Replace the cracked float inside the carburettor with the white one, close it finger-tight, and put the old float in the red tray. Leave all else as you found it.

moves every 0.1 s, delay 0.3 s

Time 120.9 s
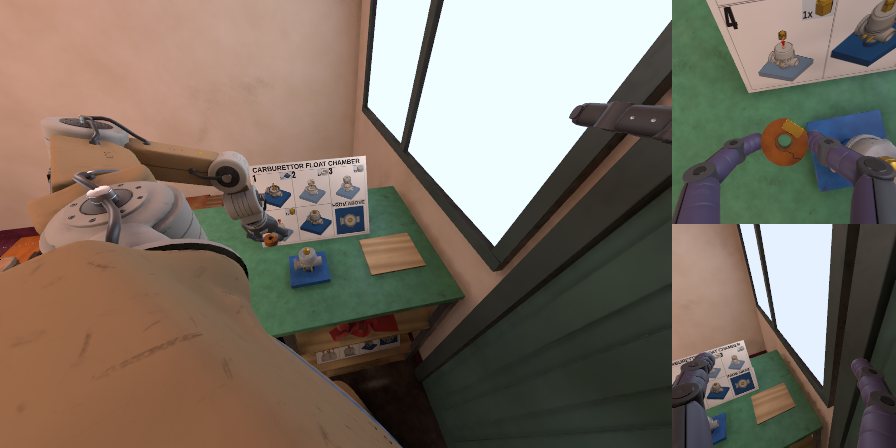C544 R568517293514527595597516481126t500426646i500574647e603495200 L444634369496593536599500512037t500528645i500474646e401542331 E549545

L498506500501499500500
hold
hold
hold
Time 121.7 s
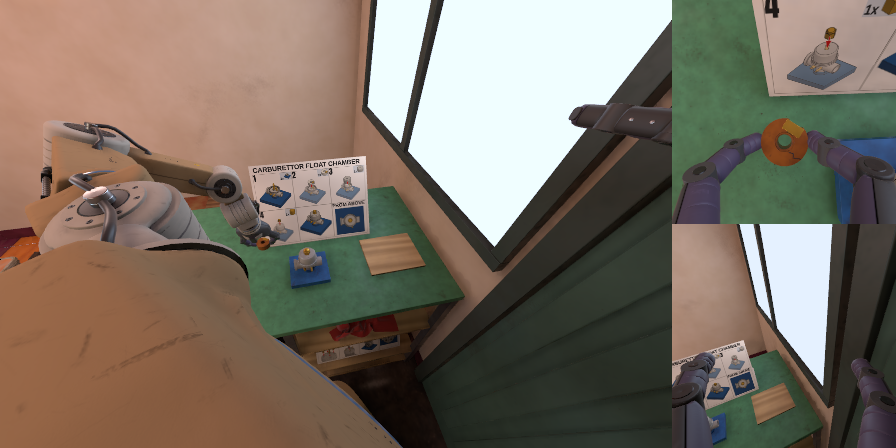C544 R568518293514527595597516481126t500426646i500574647e603495200 L439641371493593537598500519037t500528645i500474646e401543331 E549545

B479506557
B477506563
B475506567
B475506568
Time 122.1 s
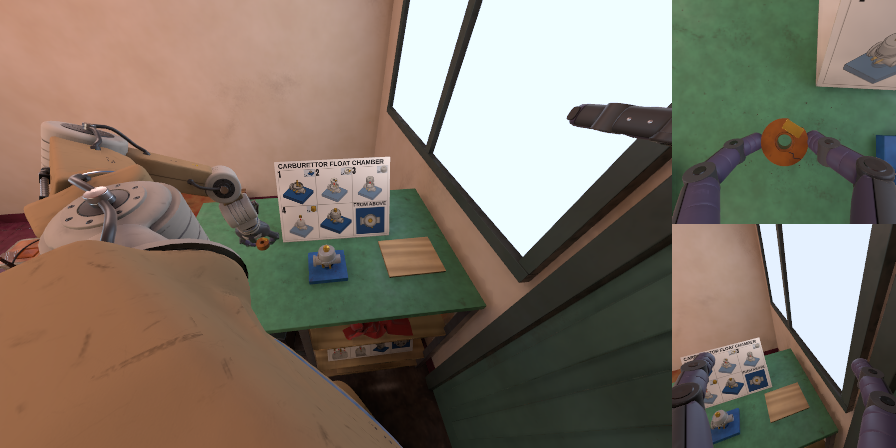C544 R568518293514527595597516481126t500426646i500574647e603495198 L438641371493593537598500519037t500528645i500474646e404543333 E549545

B477506562
B480505553
B485504540
B491503525
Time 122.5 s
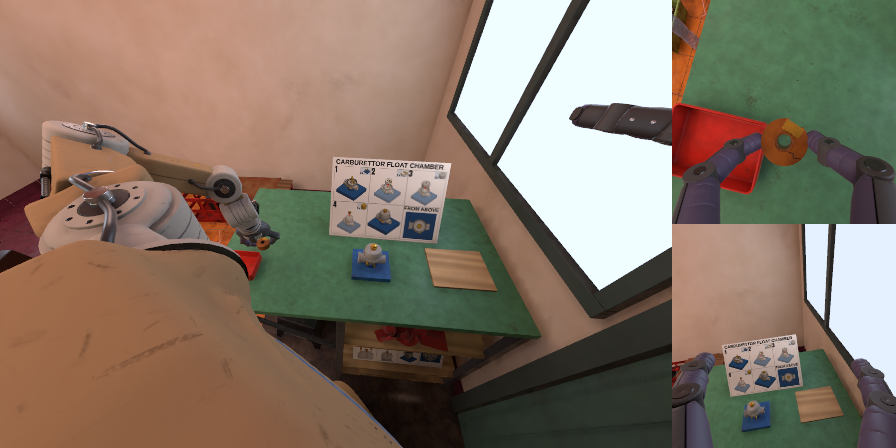C544 R568518293514527595597516481126t500426646i500574647e604495200 L439641371493593537598500519037t500528645i500474646e401543331 E549545

hold
hold
hold
hold
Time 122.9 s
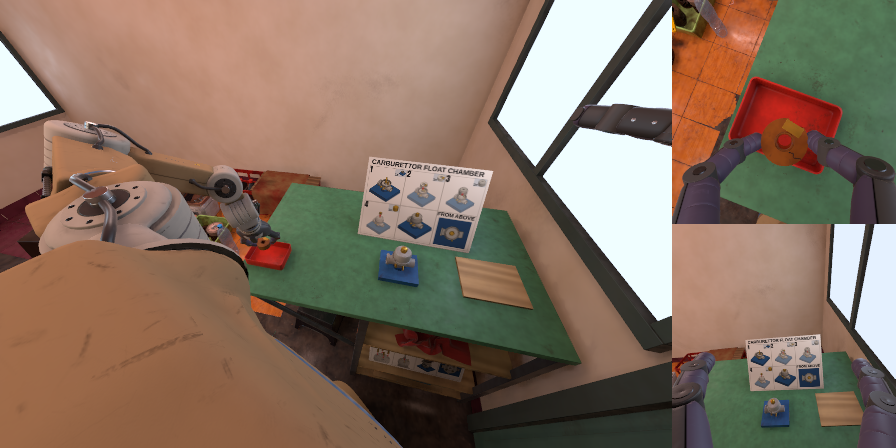C544 R569518293515527595597516481126t500426646i500574647e605496200 L439641371493593537598500519037t500528645i500474646e402543332 E549545

hold
hold
hold
hold
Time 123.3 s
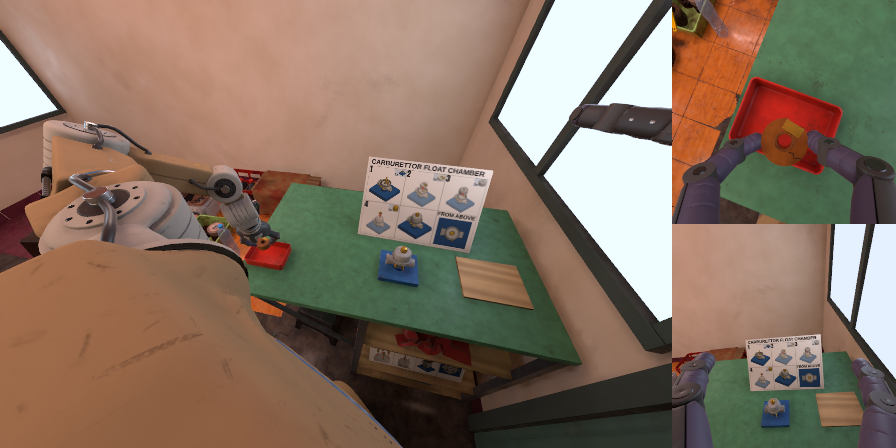C544 R568518293514527595597516481126t500426646i500574647e603495200 L439641371493593537598500519037t500528645i500474646e401543331 E549545

L500508504
L500519509
L499526511
L499528510
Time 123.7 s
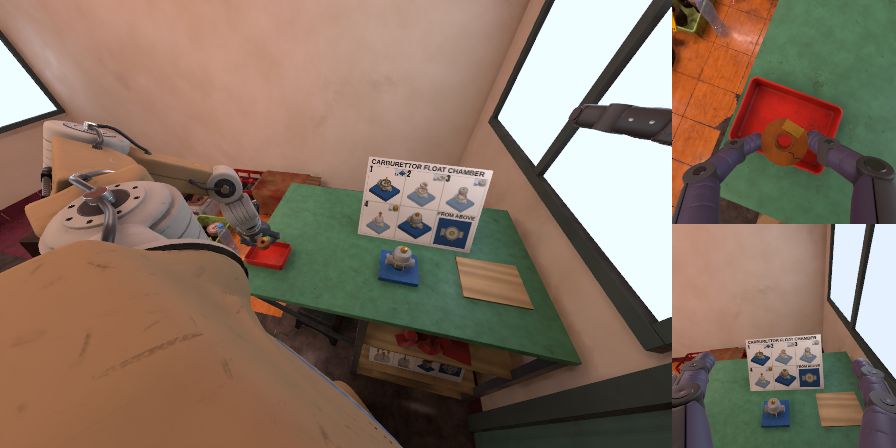C544 R568518293514527595597516481126t500426646i500574647e603496200 L439644373493593537598500519037t500528645i500474646e402543333 E549545

L500525505
L500520501
L500516498e512507507
L500512498e508509503
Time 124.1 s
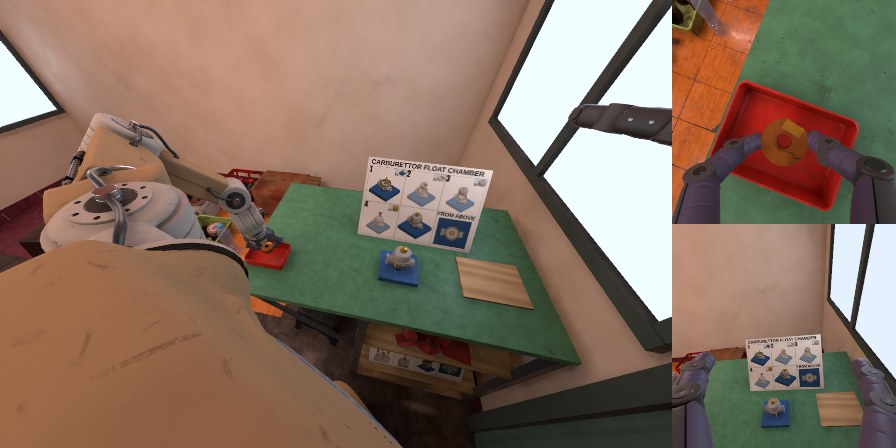C545 R568518293514527595597516481126t500426646i500574647e603495200 L438655376493593536598500519037t500528645i500474646e411544340 E549545

L500507498
hold
hold
hold
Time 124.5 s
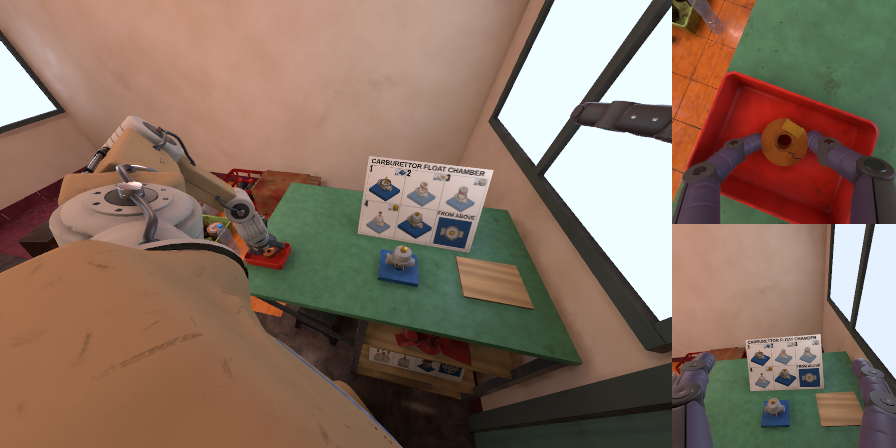C544 R568517293514527595597516481126t500426646i500574647e603495200 L438661376493593537598500519037t500528645i500474646e414547343 E549545

Lt500490498i500515496
Lt500497499i500505499
Lt500501500i500499500
Lt500503500i500497500
Lt500505500i500495500
Lt500508500i500491500
L499498499t500506500i500491500
Lt500503500i500491500
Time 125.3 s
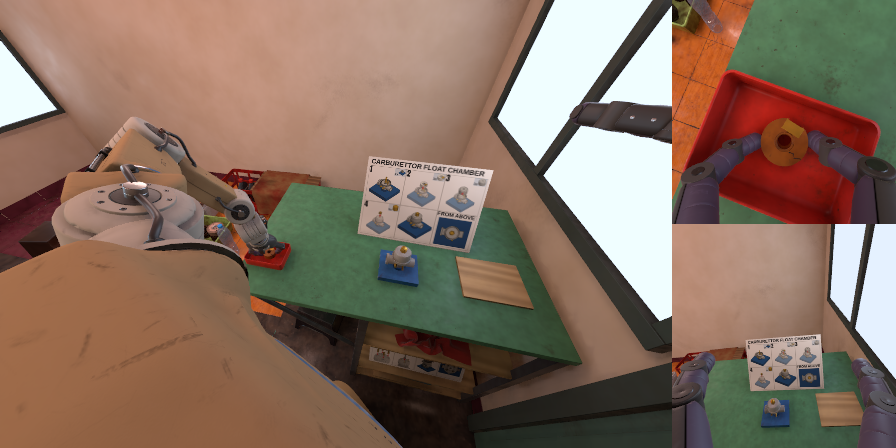C544 R568517293514527595597516481126t500426646i500574647e603495200 L439661376493593537598500519042t500530645i500471646e414547343 E549545

L500496498i500496500
L501487494i500500501
L502476491i500502500
L502464488
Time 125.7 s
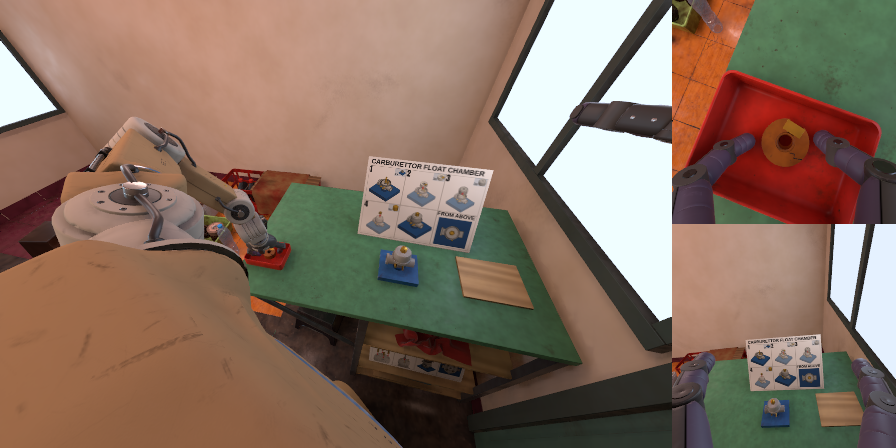C544 R568517293514527595597516481126t500426646i500574647e603495200 L438661376493593537598500519057t500536645i500463646e414546343 E549545

L502455487
L502451487i500501500
L503449486
L503453486
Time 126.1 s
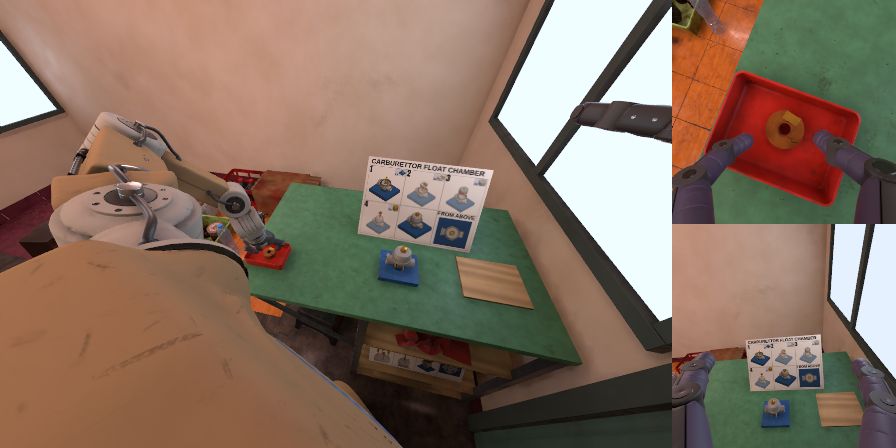C544 R568517293514527595597516481126t500426646i500574647e603495200 L439649372493593537598500519056t500536645i500464646e405541336 E549545

L502459486
L501468489
L500476491
L500487494
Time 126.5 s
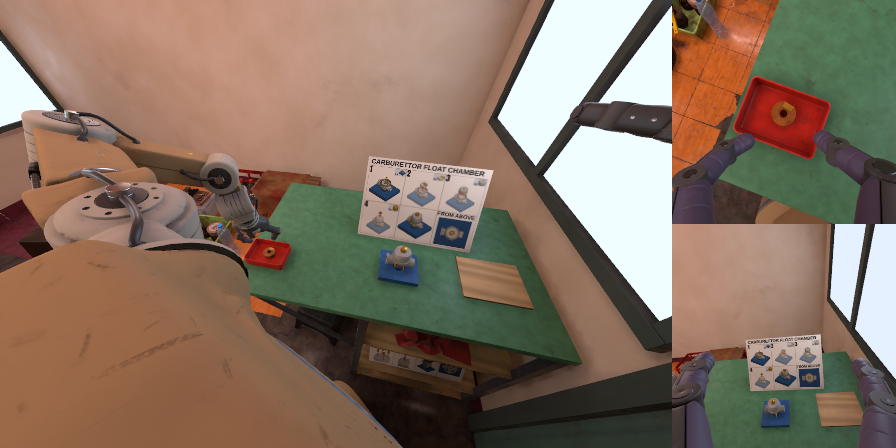C544 R568517293514527595597516481126t500426646i500574647e603495200 L441627366494593537598499518055t500536645i500464646e398538329 E549545

hold
hold
L500498499
hold
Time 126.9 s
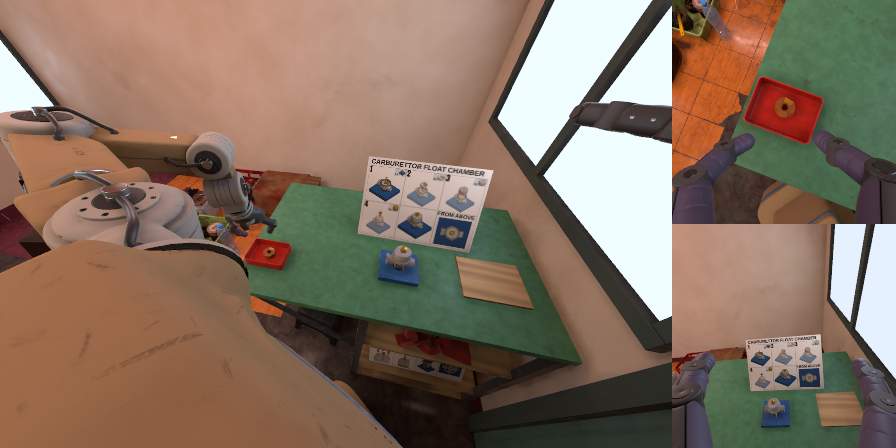C544 R568517293514527595597516481126t500426646i500574647e603495200 L441621364493593537598500519055t500536645i500464646e398537328 E549545

hold
hold
hold
hold
